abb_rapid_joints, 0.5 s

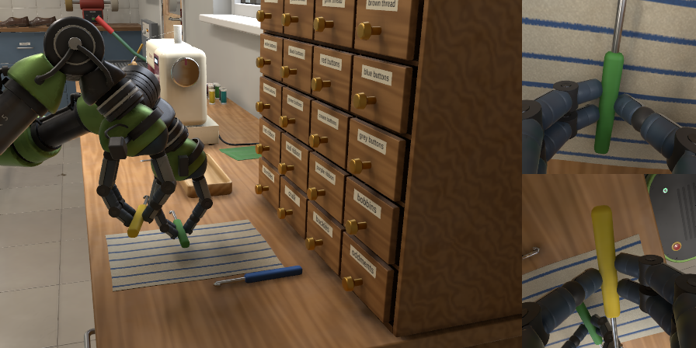R joints -17 -9 140 -20 -96 -156, 399 -161 127, 0 0 -100, -97 26 0, 9, tips 0 -14 145, 12 13 147, -12 13 146. L joints -39 8 106 -25 -83 -144, 477 -38 46, -1 1 -100, 100 2 -1, 9, tips 0 12 145, 12 -13 146, -12 -14 147. Torso joints 548. Base. Camera 341 -925 426, 28 91 -31, 96 -30 1
T_ROB_R: MoveAbsJ [-17.5,-9.0,140.3,-20.2,-95.7,-156.0], vmax, fine, tool0;
T_ROB_R: g_MoveTo 9.2;
T_ROB_R: Set_thumb [0.0,-13.7,145.2];
T_ROB_R: Set_index [11.5,12.6,146.6];
T_ROB_R: Set_middle [-11.5,12.7,146.4];
T_ROB_L: MoveAbsJ [-38.8,8.2,106.1,-24.8,-82.9,-144.0], vmax, fine, tool0;
T_ROB_L: g_MoveTo 9.0;
T_ROB_L: Set_thumb [0.0,12.4,145.3];
T_ROB_L: Set_index [11.5,-13.3,146.3];
T_ROB_L: Set_middle [-11.5,-14.0,146.8];
Set_torso [547.8];
Set_base [0.0,0.0,0.0];

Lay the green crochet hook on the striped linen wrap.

T_ROB_R: MoveAbsJ [-17.4,-9.0,140.3,-20.1,-95.7,-156.0], vmax, fine, tool0;
T_ROB_R: g_MoveTo 0.0;
T_ROB_R: Set_thumb [0.0,-3.8,140.9];
T_ROB_R: Set_index [11.5,3.1,142.9];
T_ROB_R: Set_middle [-11.5,4.2,143.4];
T_ROB_L: MoveAbsJ [-39.3,8.5,100.8,-25.4,-78.4,-140.9], vmax, fine, tool0;
T_ROB_L: g_MoveTo 0.0;
T_ROB_L: Set_thumb [0.0,2.3,141.3];
T_ROB_L: Set_index [11.5,-4.6,142.8];
T_ROB_L: Set_middle [-11.5,-4.4,143.0];
